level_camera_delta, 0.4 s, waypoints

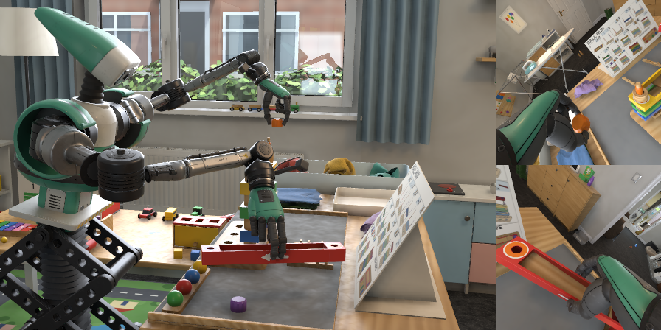R 65 429 1256, 5 100 0, 13 0 -99, 44, tips 15 17 124, 24 76 125, 7 76 125, -10 41 57, -21 41 51. L 97 213 1880, 0 100 0, -95 0 32, 19, tips 15 -22 124, 15 -69 125, 6 -44 67, -10 -42 59, -21 -40 54. Base. Camera 549, 0 19 98, 100 -1 0

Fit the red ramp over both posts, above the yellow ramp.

R500436500500485500485t503530492i498485497m499485495r500500500l500500499 L499500500500500500485t500495499i501505499m500500500r500500500l500500500 B500500500
